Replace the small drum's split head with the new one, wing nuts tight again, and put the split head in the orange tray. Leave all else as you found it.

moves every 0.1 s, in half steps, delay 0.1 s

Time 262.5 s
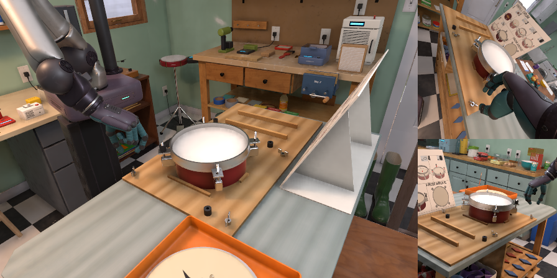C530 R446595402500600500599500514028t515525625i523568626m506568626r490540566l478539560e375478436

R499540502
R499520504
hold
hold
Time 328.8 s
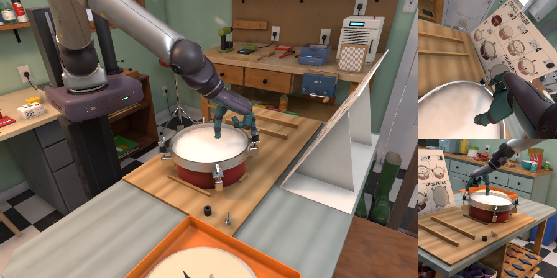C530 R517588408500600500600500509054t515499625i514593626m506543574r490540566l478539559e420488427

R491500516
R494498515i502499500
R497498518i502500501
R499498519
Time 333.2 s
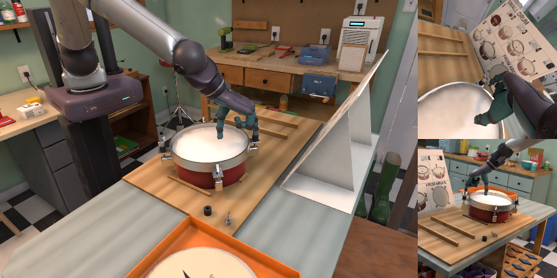C530 R518588408500600500600500509055t515499625i516594626m506543574r490540566l478539559e421489427

R487500512
R488500514
R491500516i500498500
R493498517
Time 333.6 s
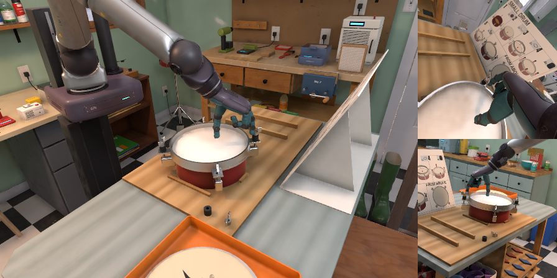C530 R516589409500600500600500509055t515499625i515594625m506543574r490540566l478539559e420488427

R495498517
R497498518i501498501
R499500519
R501500520
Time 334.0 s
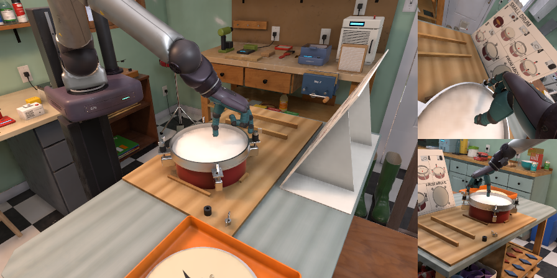C530 R516589412500600500600500509054t515499625i514594625m506543574r490540566l478539559e419487428

R503500519
R506498517i502501500
R509498515
R512498513i502503500
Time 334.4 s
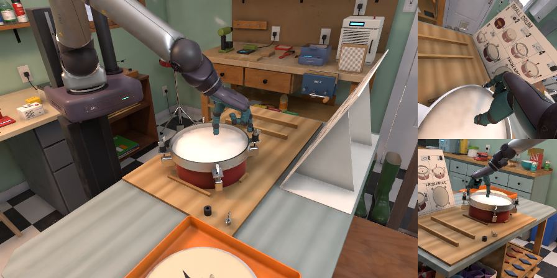C530 R516589414500600500600500509053t515499625i515591626m506543574r490540566l478539559e420486429

R513498510
R515500506i501505499
R514500502i501505499
R514500497i501506499
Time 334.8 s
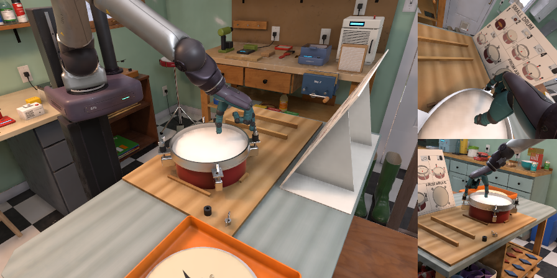C530 R518589415500600500600500509053t515499625i516591626m506543574r490540566l478539559e422486430

R516498493i500507499
R515498491i500508499
R513496488i499508498
R510496487i498508498
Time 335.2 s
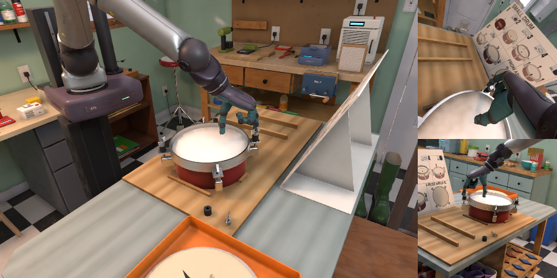C530 R521589415500600500600500510054t515499625i517593626m506543574r490540566l478539559e423488430

R506498485
R503498482i497505499
R501498481i497503499
R500496478
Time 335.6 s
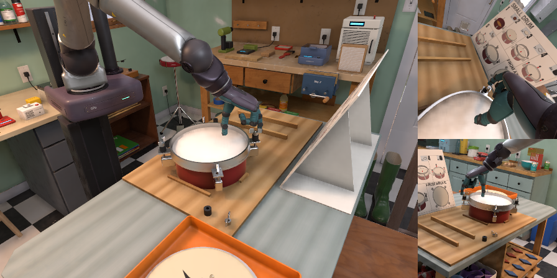C530 R522589413500600500599500510056t515499625i516598625m506543574r490540566l478539559e424489429

R497496480i497500499
R497496480i498499500
R494496483i498497500
R491498485i498496501
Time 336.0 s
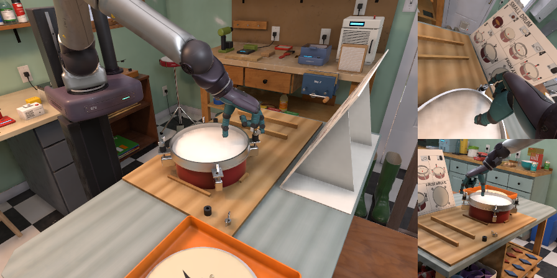C530 R522589410500600500600500510057t515499625i515600624m506543574r490540566l478539559e424490428

R487498488i498495501
R485498490i499495501
R483498493i500494501
R483500495i500494501
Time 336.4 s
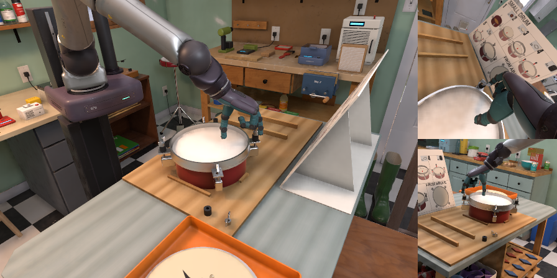C530 R521589408500600500600500510056t515499625i514598625m506543574r490540566l478539559e423490427

R481500499i500494501
R482500501i500494501
R483498506i501494501
R484498509
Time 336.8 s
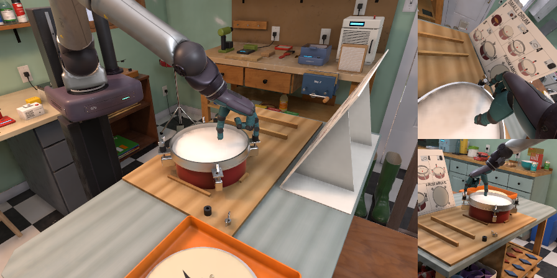C530 R519589408500600500600500509055t515499625i514595625m506543574r490540566l478539559e421489426

R485498509
R488498513
R490498515i502496501
R491498516
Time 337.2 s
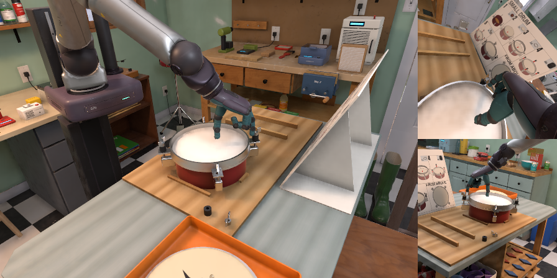C530 R517589409500600500600500509054t515499625i514593625m506543574r490540566l478539559e420488427

R493498517i502497501
R495498517i502498500
R499498519i502499500
R501498518i502500500
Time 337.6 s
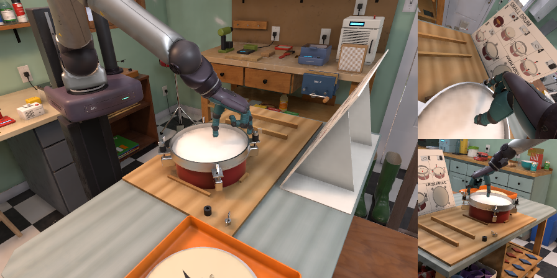C530 R516589411500600500600500509053t515499625i515591626m506543574r490540566l478539559e419487428

R504498517i501502500
R507500516i501503500
R509500515
R509500515i501504500
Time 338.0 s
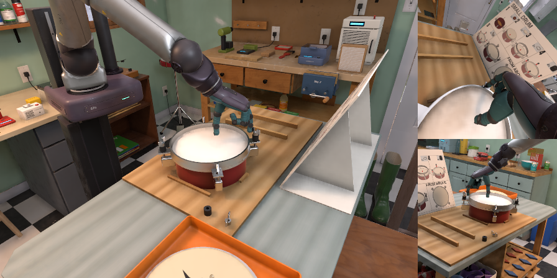C530 R517589414500600500600500509053t515499625i515591626m506543574r490540566l478539559e420486429

R511498511
R512498507i501505499
R514498503i501505499
R515498500i501506499
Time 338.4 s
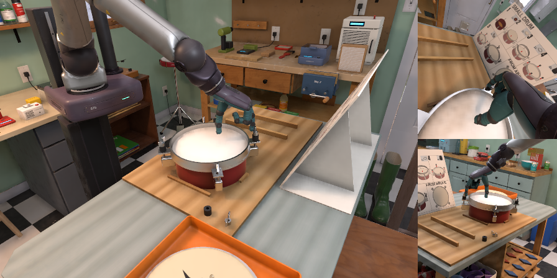C530 R518589416500600500600500509053t515499625i516591626m506543574r490540566l478539559e422486430

R515498495
R514498493i500508499
R511498489
R510498487i499507498
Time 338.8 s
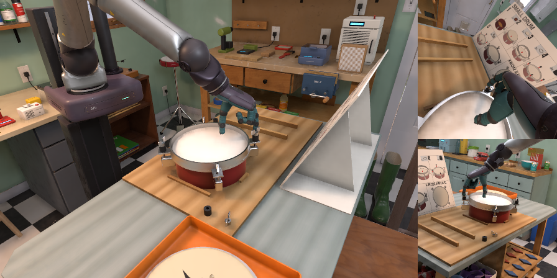C530 R521589415500600500600500510054t515499625i517593626m506543574r490540566l478539559e423487430

R506496485i498506498
R504498484
R503496482
R499496480i497502499
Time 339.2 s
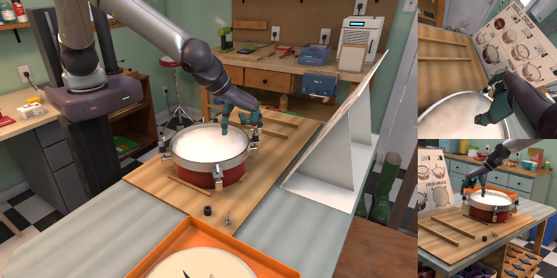C530 R522589414500600500599500510056t515499625i516597625m506543574r490540566l478539559e424489429

R497496480
R495498481i497499500
R495498481
R492498482i498497501
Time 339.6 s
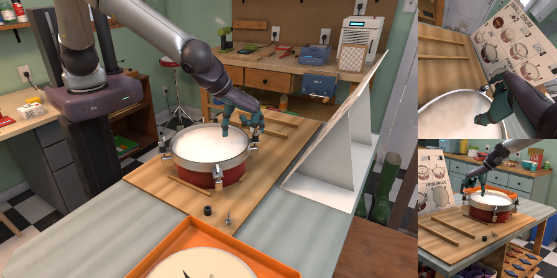C530 R522589411500600500599500510057t515499625i515599624m506543574r490540566l478539559e424489428

R490498483i498496501
R486498486i498495501
R484498487i499494501
R480500490i499493501
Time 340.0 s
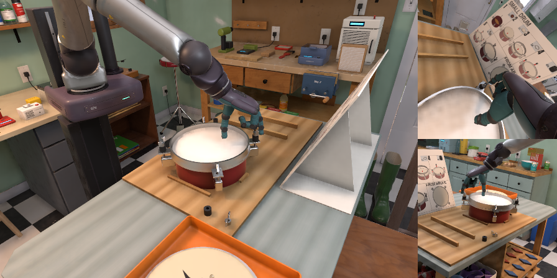C530 R521589409500600500600500510057t515499625i514599625m506543574r490540566l478539559e424490427

R480500492
R480500496i500492501
R480500501i500492501
R481500503i501491501
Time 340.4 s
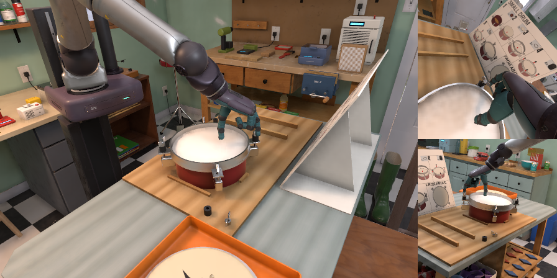C530 R519589408500600500600500510056t515499625i514597625m506543574r490540566l478539559e422489426

hold
Ri502490502
hold
Ri502489502
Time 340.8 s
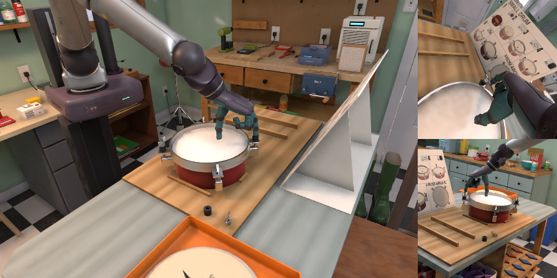C530 R518589408500600500600500509056t515499625i514597625m506543574r490540566l478539559e421489427

hold
Ri502488502
hold
hold
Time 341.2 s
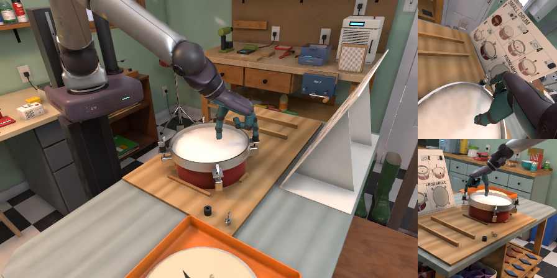C530 R518589408500600500600500509055t515499625i514596625m506543574r490540566l478539559e421489427

Ri502488501
hold
R501500503t500503500i501497501
R520498508i501501500
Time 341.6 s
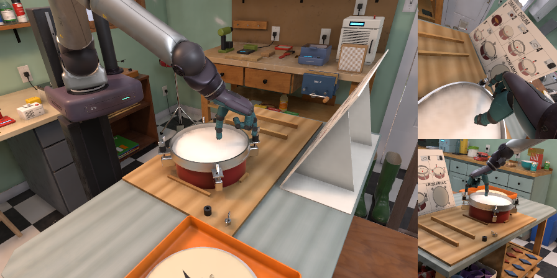C530 R518589408500600500600500509054t515499625i514593625m506543574r490540566l478539559e421489427

R542496515t500510500i501502500
R560496522t500510500
R561496520t500509500i500501500
R551496518t500508500
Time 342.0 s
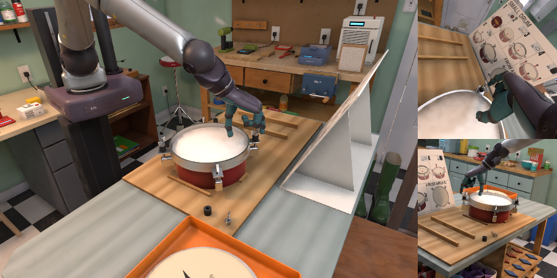C530 R525589411500600500600500509045t515509625i515595625m506543574r490540566l478539559e425490428

R532496511500484500500t500500499i500494501
R517496507500448500500t500500499i500497500
R504498501501414498500t500502500i500489500
R499498497501394498500i500491499e516596429
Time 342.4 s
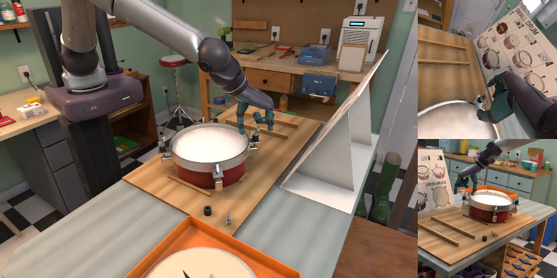C530 R531589413499600500597501525040t515512624i515591626m506543574r490540566l478539559e430494427

R497498497501386498500i500490499
R498498499501384498500i500499500
R497498501500382500500t500508499i500494500m501500498r500501499l501500499
R496500500500382500500t500499499i500498500m501500500r500501500l501500500
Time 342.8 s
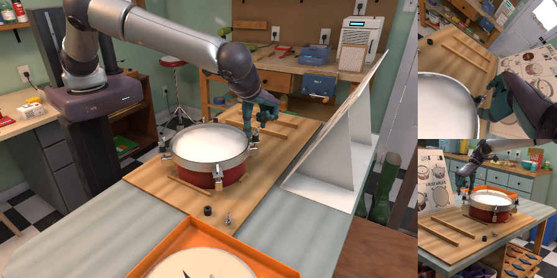C530 R531589413500600499562500578032t515516625i515582625m506543574r490540566l478539559e435510417

R495500502502400501500t500504499i500491499m500500499r500500499l500500499
R495500502502436501500t500497500i500499500m500500501r500500501l500500501
hold
hold
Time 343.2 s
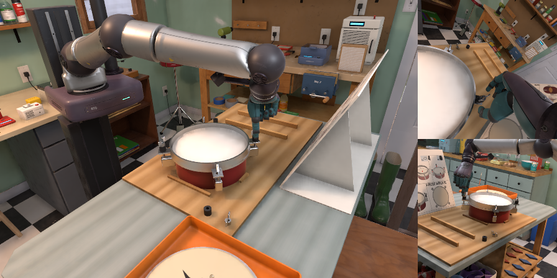C530 R531589413501600500515500599027t515518624i515576625m506543573r490540566l479539559e450526420

R495498502499498502500
hold
Rt500504500i500496500
R497502501500502500500t500501500i500497500
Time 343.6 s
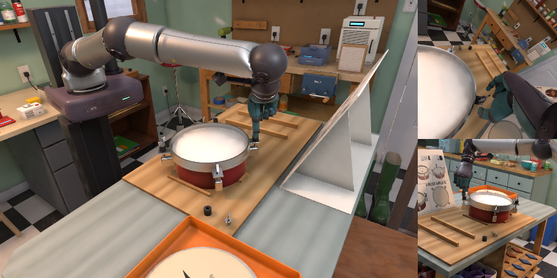C530 R531589413500600500513500599029t515517624i515577625m506543574r490540566l479539560e451528421

R497506501500506500500t500505500i500495500m500500499r500500499l500500499
R497508501500510500500t500508500i500492500m500500501r499500500l501500500
R496508499500514500500t500511500i500489500m500500501r499500500l501500500
R496504499500528500500t500510500i500491500m500500501r500500501l500500501
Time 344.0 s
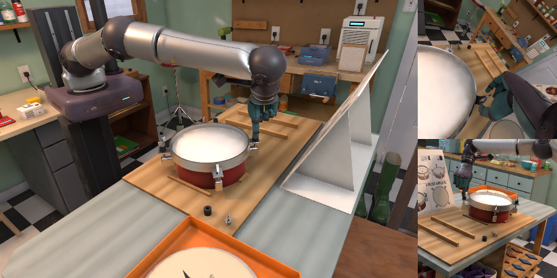C530 R531590413500600500517500599018t515523624i515570625m506543574r490540566l479539559e451527421

R496500499501546498500t500503499i500496499m500500499r501500500l500500499
R497498501501558498500t500501500i500498500m500501500l500500499
R496498500499566497500i500497500
R497498501500566500500t501506499i501492498m500500498r500500498l500500499
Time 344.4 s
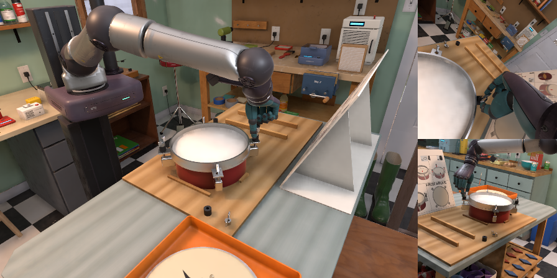C530 R531591413500600500541500591010t514529624i516564625m506544574r491540566l479539559e444521417

R496498499500566500500t502512497i501487496m500500497r499500497l500500497
R496498499501554498500t503513497i502487496m500500497l501500497
R497498497499540497500m500500497r500500497
R497498497499530497500m500500497r500500497l501501498
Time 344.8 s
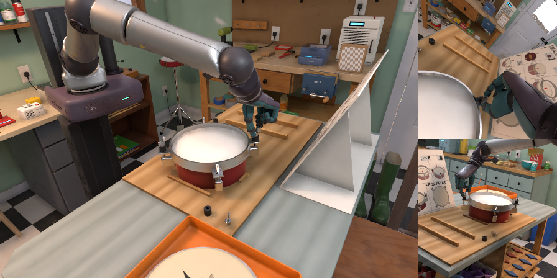C530 R531591413500600500570500572004t512533623i517560625m507544571r490540563l479539556e436511416

R496498499500524500500t504509498i500490497m500500497l500501498
R496498499500524500500i500489497m500500497r500500497l500500498
R497498497500522500500m500500497l500500498
R497498497498522499500t505507498i501491497m500500497r500501497l500501498
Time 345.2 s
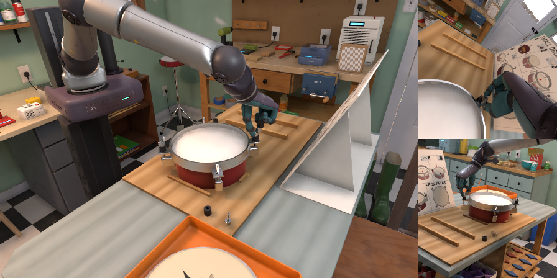C530 R531591413500600500579500561003t511534623i516559625m507544567r490540560l479540554e433507417

R497498497498522499500t505505499i501494498m500500497l500501498
R497498497498524499500t504503500i500495499m500501498l500501499
R495498496500524500500t504502500i499499499m499500500r500501500l500500501
R497498497500522500500m500500502r500501502
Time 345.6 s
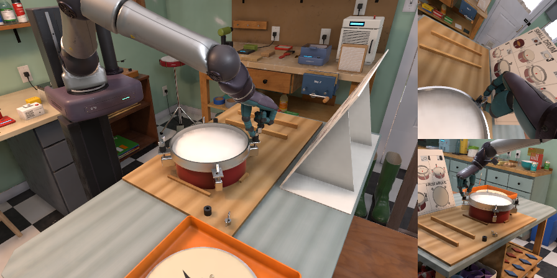C530 R531590413500600500586500550004t511533624i517559625m507545564r490541557l478541552e431504419

R497498497500522500500t505501500i499499499m500499504r500500503l501499503
R498498499500500500500i499499500m500499504r500500503l501499503
Rm500500504r500499503
Rl500500502
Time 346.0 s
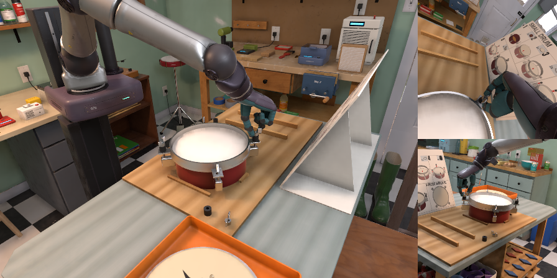C530 R531590413500600500590500544004t510533623i516561625m506543568r490541561l479540555e431501420

hold
hold
R496498499500502500500i500497499r500500501
R496498499500514500500t505505499i501493498
R496498500500526500500t505509498i501489497m500500499r500501499l500500499
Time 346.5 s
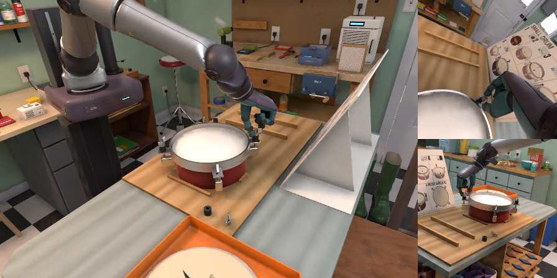C530 R531590413500600501589500546005t511533624i516560625m507544570r490541562l479540557e431502420

R496498500498536499500t505512497i501487496m500500497r500500497l500500498
R496498500498540499500
R496498499498542499500m500500497r500500497l501501498
R496498499500544500500m500500497r500500497l501501498
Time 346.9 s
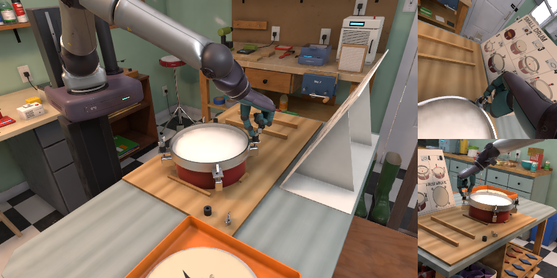C530 R531591414500600500595500530002t509534623i517559625m507544568r490541561l478540555e430498423

R496498499500544500500
R496498499500544500500i501488496m500500497r499501498l500500498
R496498499499544502500
R496498499499544502500
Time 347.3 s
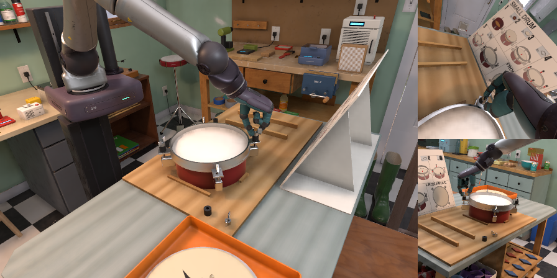C530 R531591414500600501600500506002t507534623i517558625m507544565r490541558l479541553e432492430

R494498498497544501500m500501499r500501499l500501499
R494500498498544499500
R494500498498544499500
R494500498499542502500
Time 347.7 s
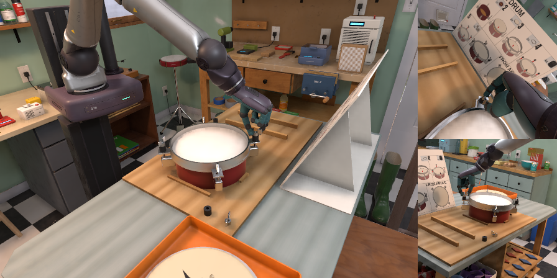C530 R531591414500600501598500482002t506535623i517558625m507545563r490542556l478542551e436487440

R494500498499534502500
R494498498499526502500
R493498497499520502500
R493498497499518502500
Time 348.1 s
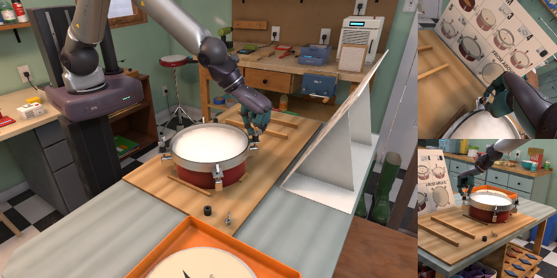C530 R532591414500600501593500463002t505535623i517558625m507545563r490542556l478542551e441485451

R493498497499516502500
R493498497497516501500
R493500497497516501500
R493500497499516502500
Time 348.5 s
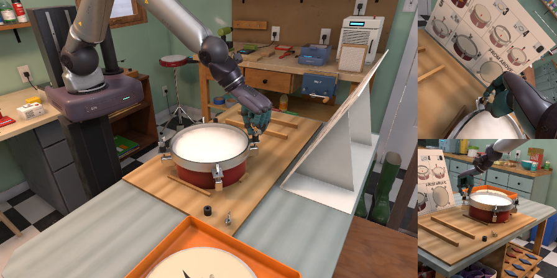C530 R532591414501600501589500455001t505535622i517558625m507545563r490542556l478542551e443485455

R493498497499516502500
R493500497499516502500t512510498r500501499
R493500497499518502500
R493500497499516502500
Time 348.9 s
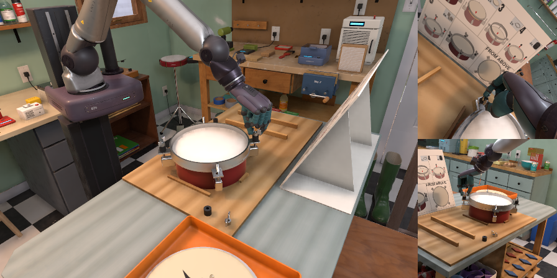C530 R532590414501600501586500448001t505536622i517558625m507545563r490542556l478542551e445485460

R493498497499512502500
hold
hold
hold
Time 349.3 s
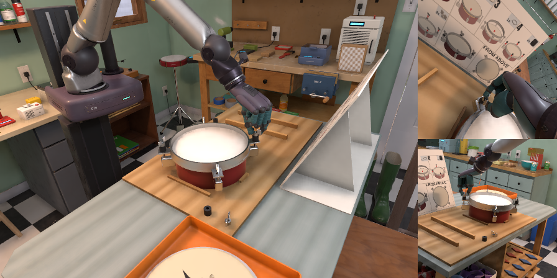C530 R532590414501600501582500443000t505536622i517558625m507545563r490543556l478542551e447485464

Rt509509498i501490496
R493500497t508504500i500497499m500499503
Rt504487504i500512502m499498524r500499502
Rt503469504i502533503m498521553r500500503l501499502
Rt507461503i502544500m499547556r500498507l501499503
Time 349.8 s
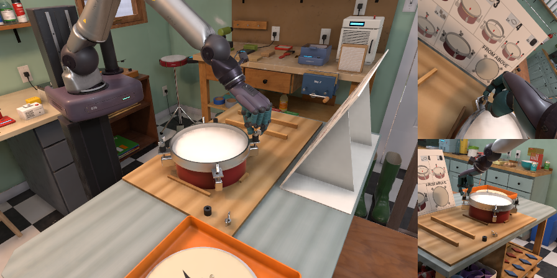C530 R531590414501600501582500443004t505532624i518561626m506541578r490542557l478542551e447485464

Rt508463498i505530499m501562535r500499505l500499506
Rt507477497i505518496r500500504l501498507
Rt504488497m501521500r500500502
Rr500500502l500499503
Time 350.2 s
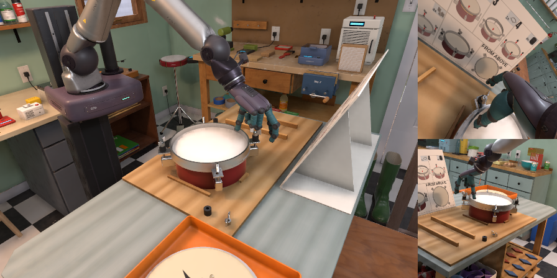C530 R531591413500600501582500442096t514490624i523600626m506603625r490542563l479539558e447485465

Ri500503499
Rr500499502
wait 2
R497474501
R496450505t500501500i500499500m500499500
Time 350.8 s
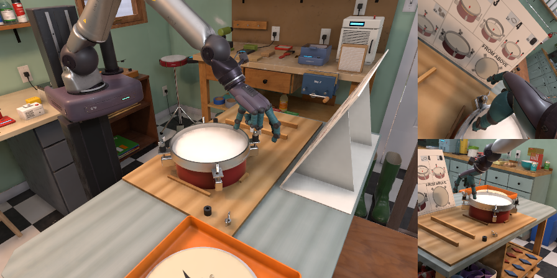C530 R531591413500600501582500442096t515488623i524606624m506606625r490540566l478539560e447485465

R491442518500494500500
R485454533500486500500t500505501i500496501m500495500
R476474549500474500500
R472488560500464500500t500507501i500493501m500494500
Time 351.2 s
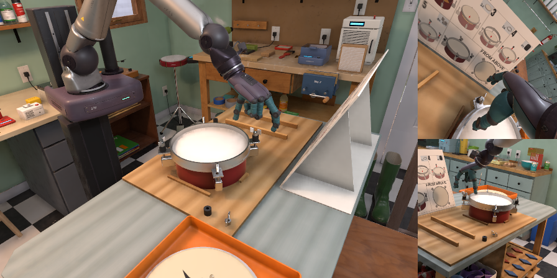C530 R530583416500600500583500445096t515490623i524604625m506604625r490540566l478539560e443481467

R468494569500456500500t500505501i500498500m500499500
R465498576500454500500t500509502i500497501m500497501r500500499l501500498
R465496581500452500500t500505500i500496500m500494500r499500500l501500500
R466498585500452500500t500504500i500492500m500490500
